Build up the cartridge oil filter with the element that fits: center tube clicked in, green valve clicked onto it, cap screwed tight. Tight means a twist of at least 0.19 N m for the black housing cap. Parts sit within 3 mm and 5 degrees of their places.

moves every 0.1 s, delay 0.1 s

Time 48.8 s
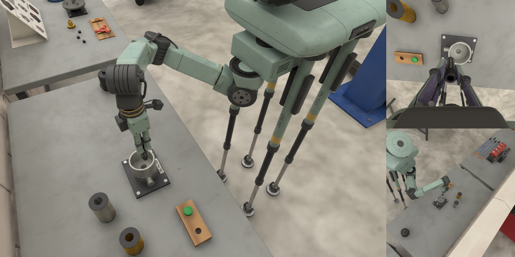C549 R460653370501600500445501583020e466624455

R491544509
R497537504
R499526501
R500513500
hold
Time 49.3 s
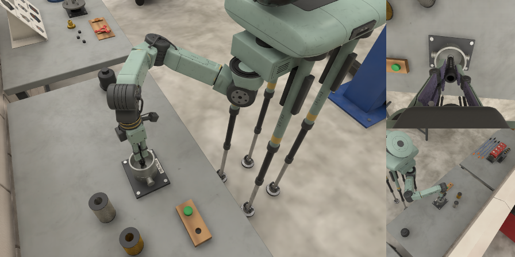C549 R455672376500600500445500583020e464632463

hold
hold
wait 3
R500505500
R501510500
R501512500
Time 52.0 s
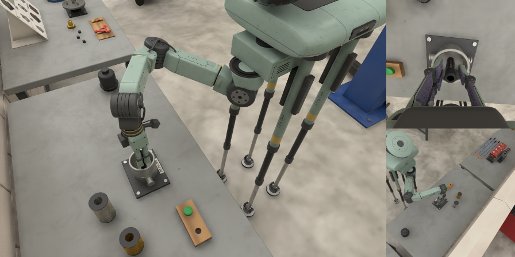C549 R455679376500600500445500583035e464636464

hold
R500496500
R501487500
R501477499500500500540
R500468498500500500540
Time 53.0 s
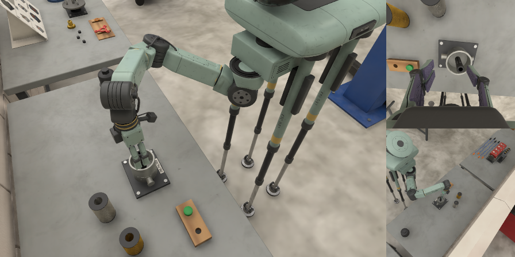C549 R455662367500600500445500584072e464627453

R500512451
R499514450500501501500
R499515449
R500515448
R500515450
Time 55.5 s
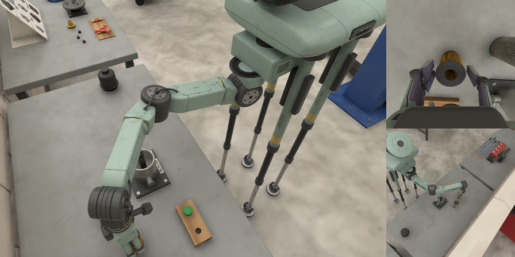C549 R455689311500600500447500585070e470640399

hold
hold
hold
hold
R500500500500500500492
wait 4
R500491503
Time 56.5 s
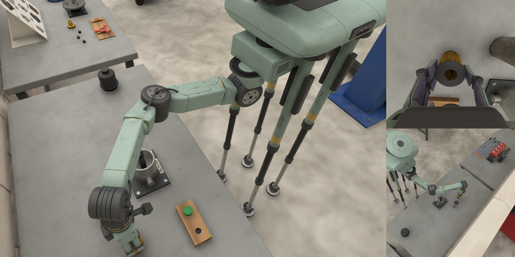C549 R455689311500600500447500585057e470640399

R500480508
R500469520
R500466532
R500465543
R501469547
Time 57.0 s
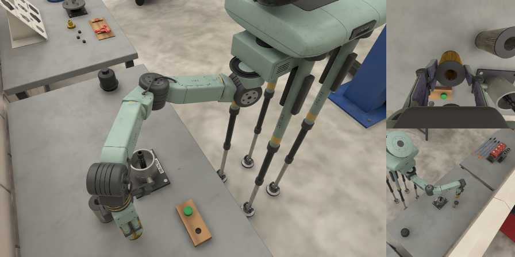C549 R455676322499600500447500585057e468634407

R500471549
R500472549
R501473550
R501472551
R500472551
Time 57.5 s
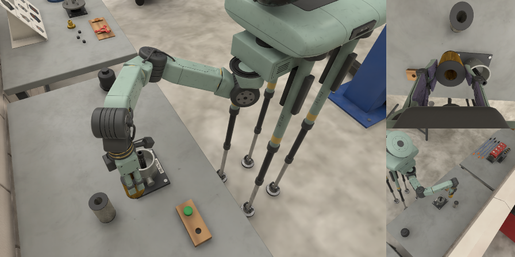C549 R455662345499600500447500585057e464626432

R500473550
R500479549
R500486544
R500498533e505500530
R500509518
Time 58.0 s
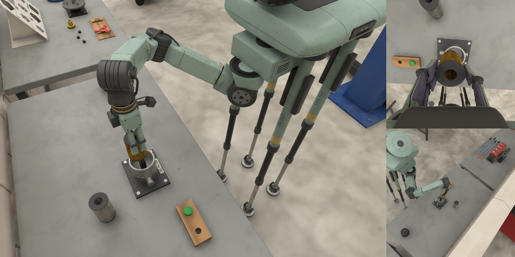C549 R455650373499600500447500585057e467622455

R500510507
hold
hold
hold
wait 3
R501505500
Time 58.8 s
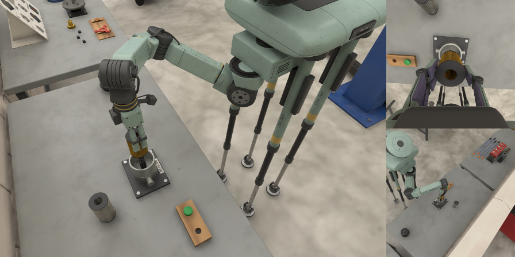C549 R455653376500600500447500585057e467623460

R501510500
R500515500
R500518500
R500527500
R500536500
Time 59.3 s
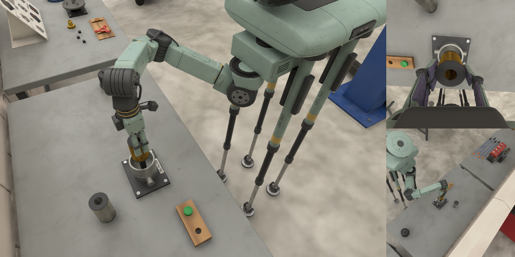C549 R455659376500600500447500585057e466626461

R500539500
R500535500
R500524500
R500514500
hold
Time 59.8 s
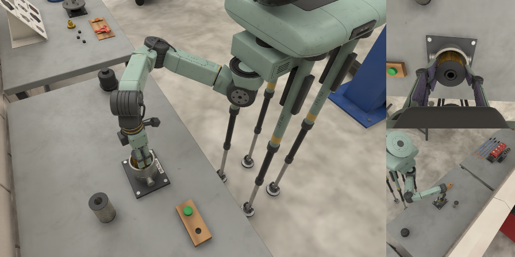C549 R455677376500600500447500585057e464635463

R500501500
R500501500
hold
R500501500500500500518
hold
R500501500
hold
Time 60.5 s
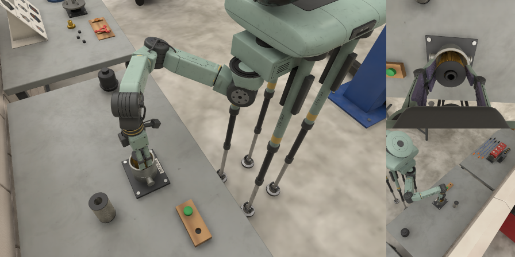C549 R455678376500600500447500585066e464636464

hold
hold
R500499500
R500491500
R500482500
R501471499
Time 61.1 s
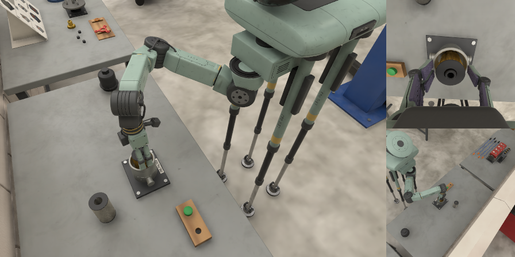C549 R455677376500600500447500585075e464635463

R504465496500500500481
R512471488
R521483480
R529498472e500489476
R534508468
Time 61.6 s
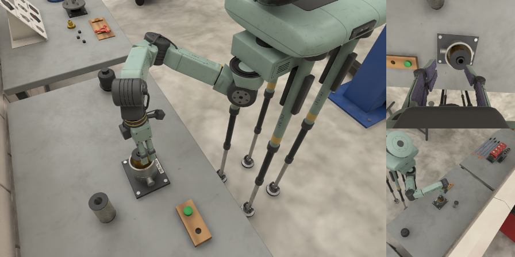C549 R462663369500600500447500585058e465627457

R537514465
R535516466
R536518466
R536518466
R535521466
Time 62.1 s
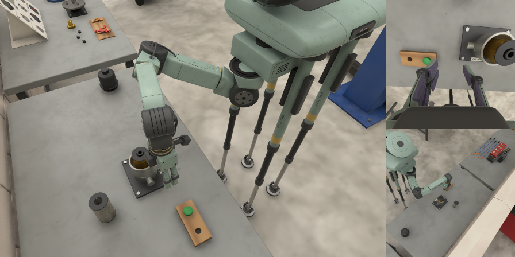C549 R481671351500600501447499585056e464625440

R532524469
R528531474
R521535480
R512532489
R505522496
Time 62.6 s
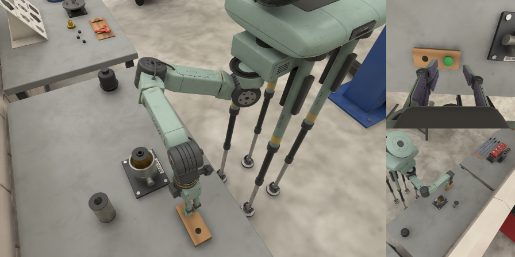C549 R496686337499600501447499585056e464629422

R501512499
hold
hold
hold
hold
R500507500500500500488
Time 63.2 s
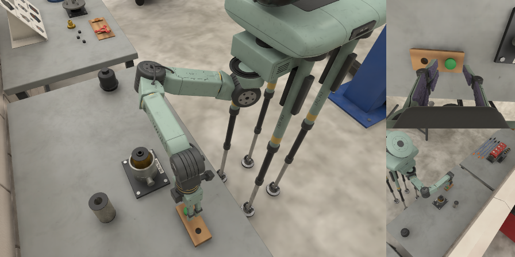C549 R496691337500600500447500585056e464632421

R499514499
R499517499
R500515500
hold
R500502500
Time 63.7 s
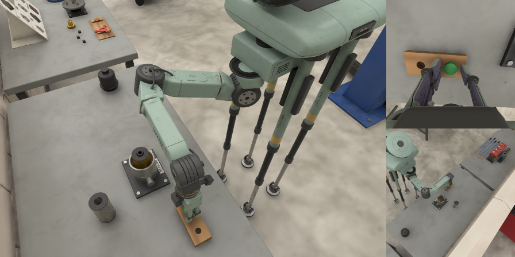C549 R496697337500600500447500585044e463635420

hold
R500500500500500500460
R500500500500500500460
R500500500500500500460
R500500500500500500463
hold
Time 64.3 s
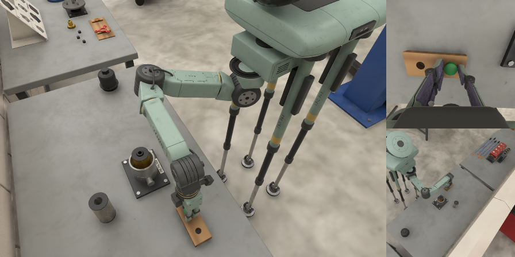C549 R496697337500600500447500585029e463635420

hold
hold
hold
R499493500
R499485501
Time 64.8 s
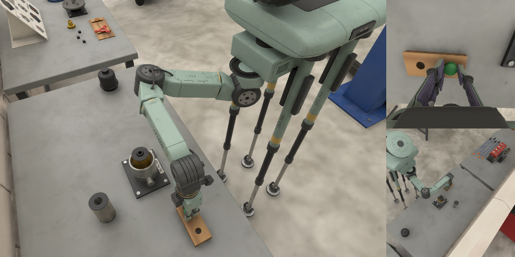C549 R496697337500600500447500585028e463635420

R498475502
R495469505
R486466514
R476466523
R469470529e499488536
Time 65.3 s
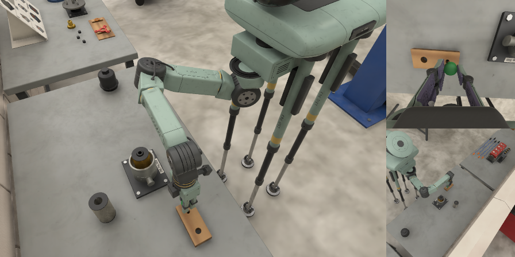C549 R493684339499600500447500585028e464630425

R465475533
R464479534
R464480534
R464480534
R464480535
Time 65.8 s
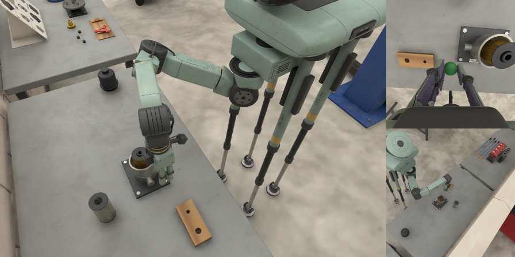C549 R475670357500600500447500585028e464626445

R465483534
R466486531
R473495525
R484503516
R493505507
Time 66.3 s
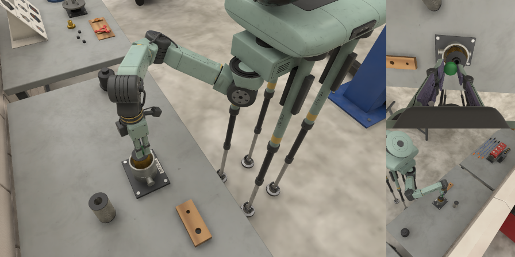C549 R457662374500600500447500585028e465627460

hold
hold
hold
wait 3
R499504500
R499508500
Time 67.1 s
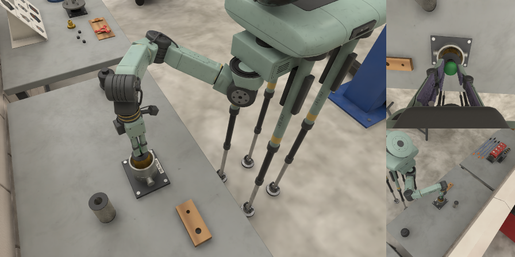C549 R455664376500600500447500585028e465628461

R500511500
R501511500
R500511500
R499510500
R500507500
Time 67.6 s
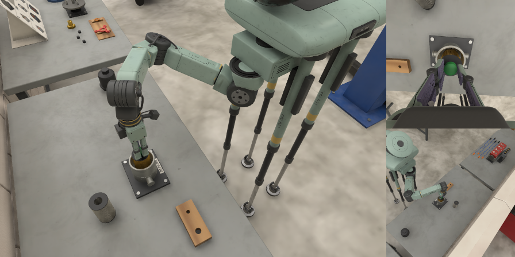C549 R455668376500600500447500585028e465631462

hold
R499503499
R499499499
R500498500
hold
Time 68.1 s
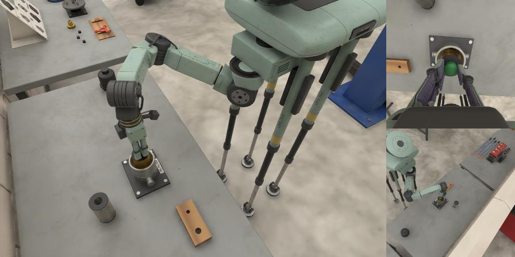C549 R455669376500600501447500585028e465631462

hold
R500500500
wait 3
R500500500500500500518
hold
hold
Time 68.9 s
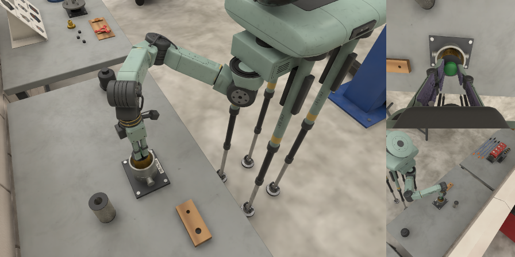C549 R455669376500600500447500585028e465631462

hold
hold
hold
R499496501
R498488504
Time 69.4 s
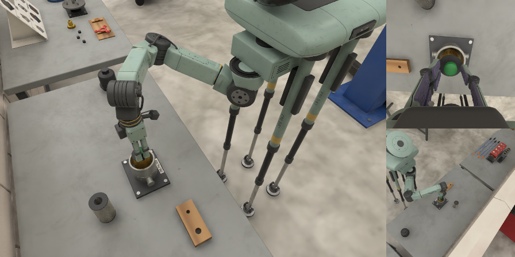C549 R455669376500600500447500585046e465631462

R493483513500502500540
R486484528500505500540
R480489541500508500540
R477497547500511500540e519491539
R476503551500513500540e523489541
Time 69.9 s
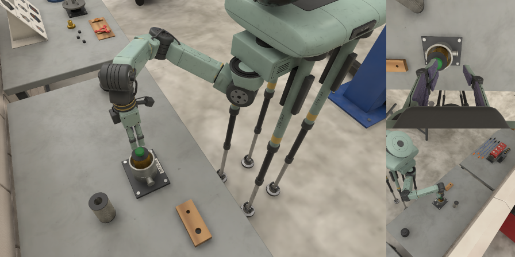C549 R450662386500600500453500588060e468629470

R477505550500513500537e520498536
R476505550500514500500e517505532
R475505550501514500500e516506529
R476505550501514500500e515506525
R475506551501514500500e516506524
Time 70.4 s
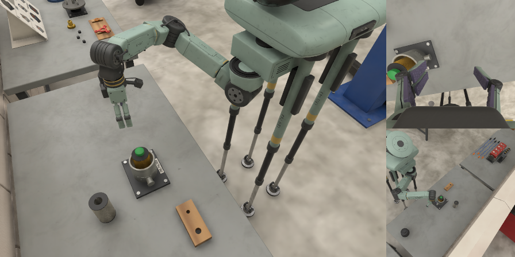C549 R437664413500600500476500597104e478628490

R475506550500513500500
R476505549500513500500
R476505550501514500500
R475505551501514500500e513497512
R475505550500514500500e515490510
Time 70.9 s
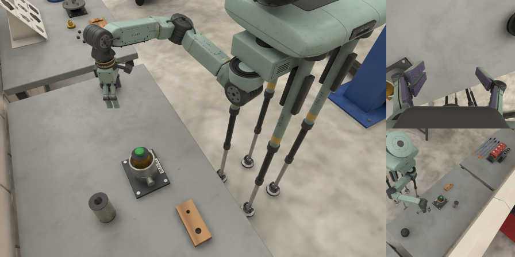C549 R424667440500600500501500600106e486632500

R476504550500514501500e512492508
R476505550501514501500e506499505
R475505551501514501500
R475505550501513501500
R475505550501513500500
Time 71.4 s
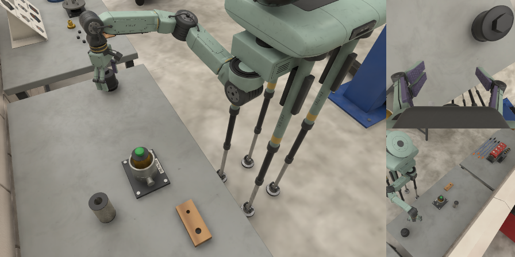C549 R411669467500600500527500596106e490630504

R476506548501513500500
R476508547501513501500
R479509542501511501500
R485510529501507501500
R491509516
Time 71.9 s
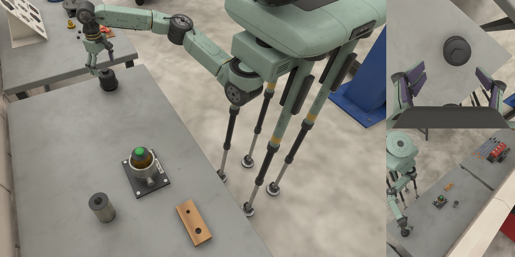C549 R398673493501600499549500587106e485633500

R496505506
hold
R499500500
hold
hold
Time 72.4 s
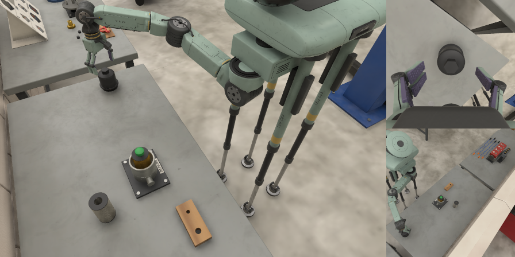C549 R396676498500600500551500586106e484635500

hold
R501508500500500500487
R501517501
R501528501
R500534500
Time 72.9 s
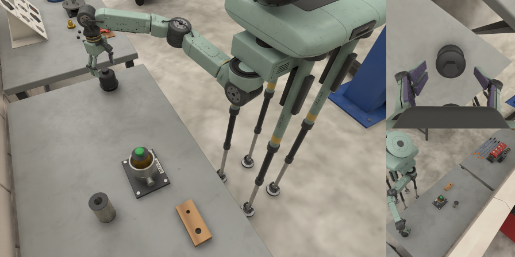C549 R396680498500600501551499586096e484636501

R500530500
R500520500
R500510500
hold
hold
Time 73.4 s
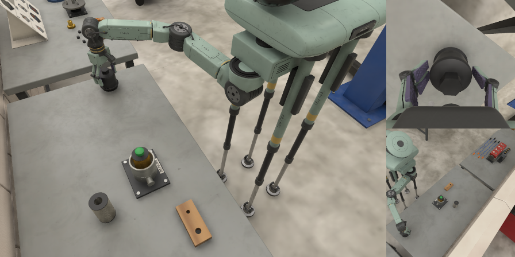C549 R396692498500600500551500586093e485642504

R500499500500500500473
hold
R500500500
hold
hold
hold
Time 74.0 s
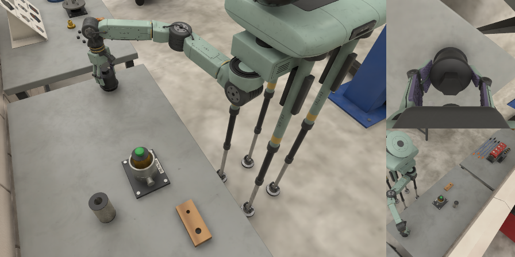C549 R396692498500600501551500586077e485642504

hold
hold
R501491498
R503481495499499500500
R507471485500494500500
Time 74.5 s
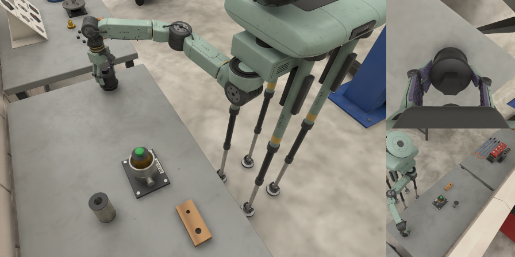C549 R396691498500600500551499586077e485642504

R513467474500488500500
R518472463500484500500
R521478457500483500500
R523484453499482499500
R523486453499482499500
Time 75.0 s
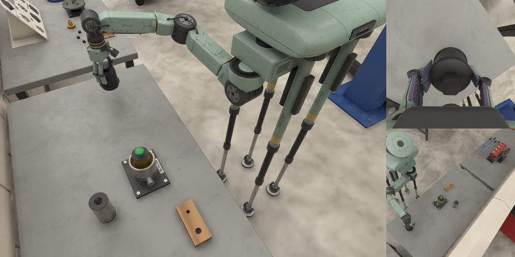C549 R405675480499600501528499596077e489634505

R523487452499482499500
R523487453500483499500
R523487451500482499500
R523487452499482499500
R523487452499483499500
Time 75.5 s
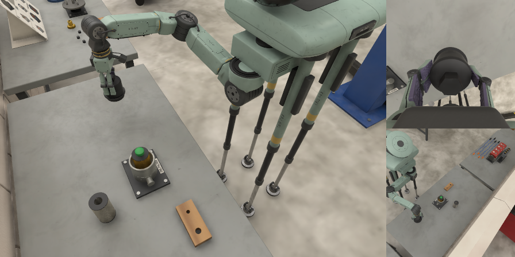C549 R417668455500600501495499600077e490630504

R523487452499483500500
R522487453499482500500e491491486
R522487452500482499500
R523486451500482499500
R524487452500482500500
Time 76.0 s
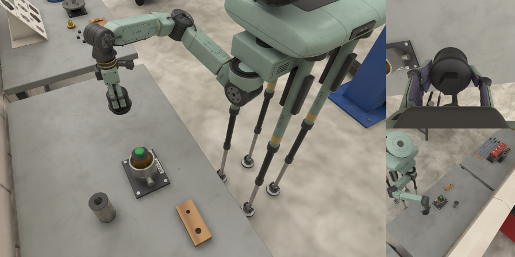C549 R429661429500600501463499593077e485626497

R523487452499482500500
R523487452499482500500
R523487452500483500500e486490472
R523487453500483499500e487489469
R523487452500482499500e487490466
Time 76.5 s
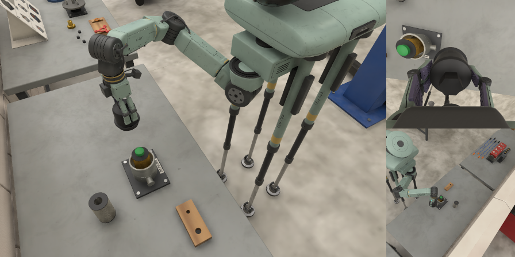C549 R442655403500600501435499576077e478622484

R523488453499482500500
R522490454499483500500
R521493457499484500500
R516501467500489500500
R510507479500495500500
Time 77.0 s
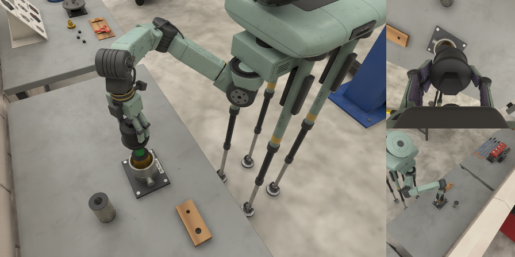C549 R454650379500600500414500552077e471618465

R504506491499499500500
hold
hold
hold
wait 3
R499506500
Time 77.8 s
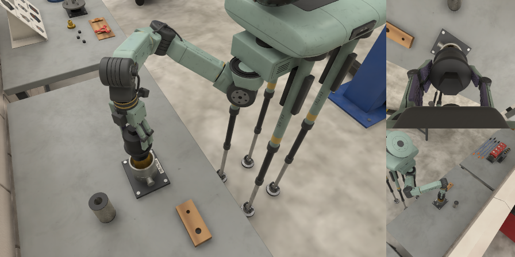C549 R455652376500600500413500550077e469619460

R499514500
R499524500e497508505
R500529500e497510506
R500527500
R500521500
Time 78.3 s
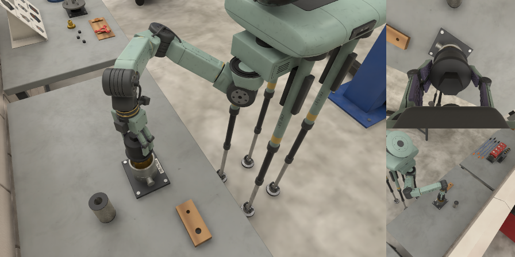C549 R455661376500600500413500550077e468622462

R500516500
R500511500
R500508500
R500508500
R500505500
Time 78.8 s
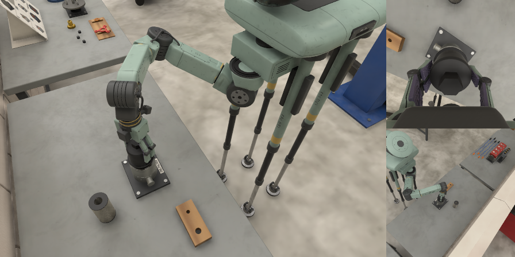C549 R455669375500600500413500550077e467626463

R500503501
hold
hold
R500502501500508500500
R500501500500518500500
R500501500500533500500
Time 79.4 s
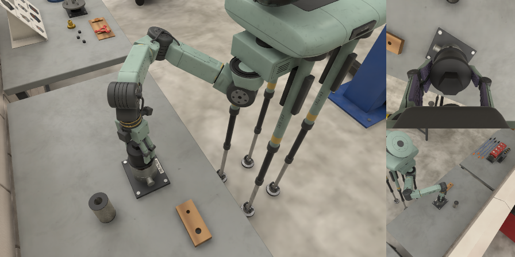C549 R455670375500600499417500556077e467626464

R500501500500546499500e504491500
R500501500500553499500e502495500
R500501500500552499500e502496500
R500501500500552500500e500500500
R501501499500553500500e500500500
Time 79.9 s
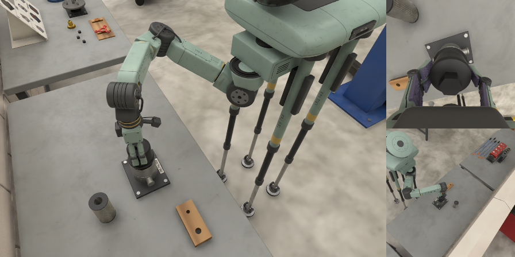C549 R455670376500600500490500600077e469622464

R501501499500553500500e498503499
R500501499500553500500e499501500
R500501499500552500500e499502499
R500501498500553500500e500500499
R500501498500553500500e499502499
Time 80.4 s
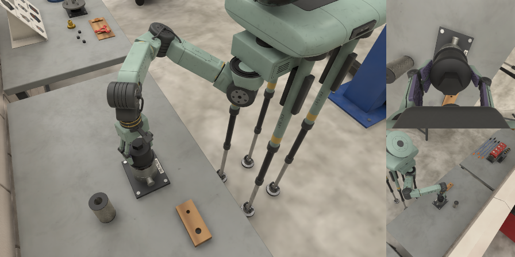C549 R455670376500600500578500563077e468623464

R500501498500553500500
R499501498500554500500e499501499
R499501498500553500500e499501499
R499501497499553500500e497506499
R499501497499552500500
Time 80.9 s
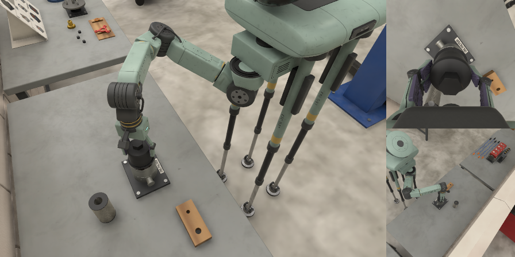C549 R456670376500600501595500470077e469622464

R498501498499553500500e499502499
R498501498499553501500e499502500
R498501498500554501500e499502499
R498501498500554500500e501498499
R498501498500552500500e499501499
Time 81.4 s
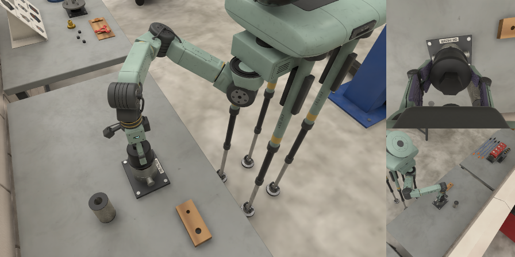C549 R456670376501600500527500404077e468623464

R497501499500553501500e499501500
R497501499500554501500e499502500
R498501499500553501500e500500500
R498501500500554501500e502496500
R498501500500550500500e500500499
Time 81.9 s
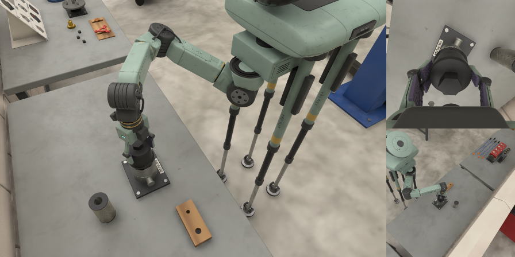C549 R456671375500600500435500424077e468623464

R498501500500531500500
hold
R498501500500502500500
hold
hold
